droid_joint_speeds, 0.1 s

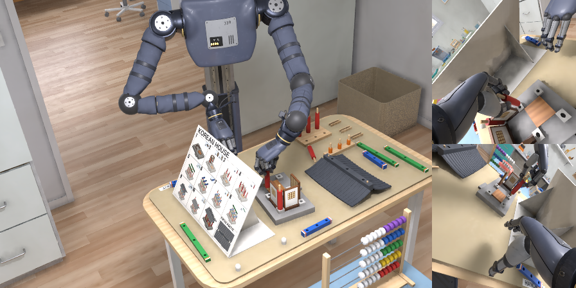R joints 32 35 -89 123 -4 -78 76, 333 -46 102, 0 0 -100, 96 29 0, 96, tips 15 -12 123, 21 106 124, 4 106 125, -13 107 122, -28 104 102. L joints 42 10 -31 64 61 -82 -65, 581 61 156, 0 0 -100, -5 100 0, 12, tips 15 -34 124, 24 -62 125, 6 -60 124, -10 -42 58, -22 -41 53. Torso joints 821. Base. Camera 2047 -252 1263, -83 8 -55, 15 98 -9

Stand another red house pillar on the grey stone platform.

[0.00, 0.00, 0.00, 0.00, 0.00, 0.00, 0.00, 0.00, 0.000, 0.000, 0.000, 0.000, 0.000, 0.000, 0.000, 0.000, 0.000, 0.000, 0.000, 0.000, 0.000, 0.000, 0.000, -0.02, -0.04, -0.01, -0.15, -0.01, 0.10, -0.12, 1.00, 0.000, 0.000, 0.000, 0.000, 0.000, 0.000, 0.000, 0.000, 0.000, 0.000, 0.000, 0.000, 0.000, 0.000, 0.000, 0.000, 0.000, 0.000, 0.00]
